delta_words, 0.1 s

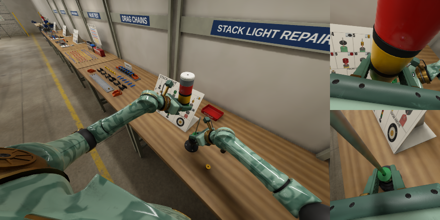R 170 551 374, -38 73 57, 83 0 56, 27. L 102 358 425, 80 42 42, 47 -1 -88, 55. Base. Camera 669, 0 68 73, 100 0 0

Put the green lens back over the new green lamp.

R down 1 near 1 tipnear 1 tipleft 1 open 39 L up 1 close 10 B500500500
